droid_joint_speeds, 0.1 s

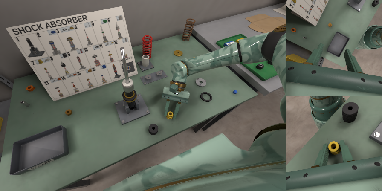R joints 89 54 -120 98 -75 77 -140, 333 -234 18, -55 44 -71, 63 78 -1, 30. L joints 139 72 -106 106 -96 109 -72, 454 327 364, 11 -33 -94, -96 -29 -1, 56. Torso joints 263. Camera 162 -27 544, 50 -21 -84, -39 -92 0

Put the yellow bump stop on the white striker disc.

[0.25, 0.15, 0.06, 0.27, -0.04, 0.17, 0.19, 0.74, 0.00, 0.01, 0.00, 0.01, 0.00, 0.00, 0.00, 0.49, 0.000]
